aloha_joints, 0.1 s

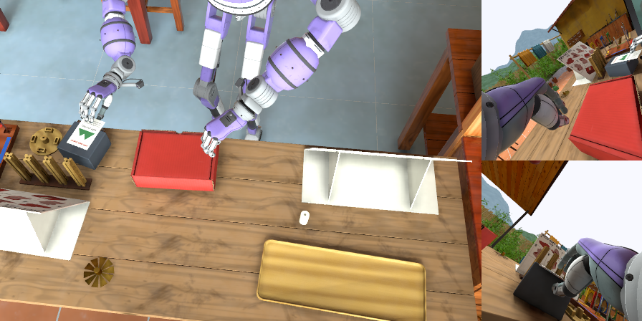R joints 37 41 -46 88 -84 -43 127, 587 -240 859, 87 -3 -50, 50 -1 87, 33, tips 15 22 125, 21 70 125, 4 71 125, -13 72 121. L joints 131 52 -137 98 -21 -7 122, 600 189 962, 31 -21 -93, -78 50 -38, 5, tips 15 -37 125, 21 -56 125, 4 -57 125, -13 -58 122. Torso joints 455. Base. Camera 1214 541 2142, -45 -19 -88, -36 93 -2
[2.280, 0.905, -2.396, 1.717, -0.365, -0.117, 2.130, 0.05, 0.015, -0.037, 0.125, 0.021, -0.056, 0.125, 0.004, -0.057, 0.125, -0.013, -0.058, 0.122, 0.639, 0.709, -0.807, 1.531, -1.462, -0.758, 2.225, 0.35, 0.015, 0.022, 0.125, 0.021, 0.070, 0.125, 0.004, 0.071, 0.125, -0.013, 0.072, 0.121, 0.455, 0.000, 0.000, 0.000]

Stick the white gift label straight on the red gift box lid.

[2.280, 0.905, -2.396, 1.718, -0.365, -0.117, 2.130, 0.05, 0.015, -0.036, 0.124, 0.021, -0.057, 0.125, 0.004, -0.057, 0.125, -0.013, -0.058, 0.122, 0.639, 0.709, -0.807, 1.532, -1.462, -0.758, 2.225, 0.24, 0.015, 0.028, 0.125, 0.021, 0.067, 0.125, 0.004, 0.066, 0.125, -0.013, 0.067, 0.121, 0.455, 0.000, 0.000, 0.000]
